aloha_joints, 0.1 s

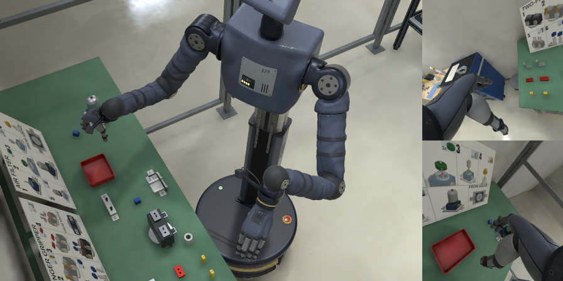R joints 4 25 14 112 -15 -114 73, 395 -498 187, 1 0 -100, -10 -100 0, 70, tips 15 4 125, 23 89 125, 6 89 125, -10 40 66, -21 39 59. L joints 34 23 -19 114 20 -102 27, 553 198 305, 0 0 -100, -100 0 0, 96, tips 15 12 123, 21 -106 124, 4 -106 125, -13 -107 122, -28 -104 102. Torso joints 939. Base. Camera 1194 388 1658, -53 -27 -80, -48 88 2
[0.588, 0.394, -0.338, 1.994, 0.358, -1.786, 0.464, 1.00, 0.015, 0.012, 0.123, 0.021, -0.106, 0.124, 0.004, -0.106, 0.125, -0.013, -0.107, 0.122, -0.028, -0.104, 0.102, 0.075, 0.428, 0.246, 1.950, -0.262, -1.992, 1.276, 0.73, 0.015, 0.004, 0.125, 0.023, 0.089, 0.125, 0.006, 0.089, 0.125, -0.010, 0.040, 0.066, -0.021, 0.039, 0.059, 0.939, 0.000, 0.000, 0.000]

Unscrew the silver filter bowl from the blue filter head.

[0.588, 0.394, -0.338, 1.992, 0.358, -1.784, 0.463, 1.00, 0.015, 0.012, 0.123, 0.021, -0.106, 0.124, 0.004, -0.106, 0.125, -0.013, -0.107, 0.122, -0.028, -0.104, 0.102, 0.228, 0.226, 0.471, 1.805, -0.621, -2.016, 1.260, 0.73, 0.015, 0.004, 0.125, 0.023, 0.089, 0.125, 0.006, 0.089, 0.125, -0.010, 0.040, 0.067, -0.021, 0.039, 0.060, 0.940, 0.000, 0.000, -0.001]
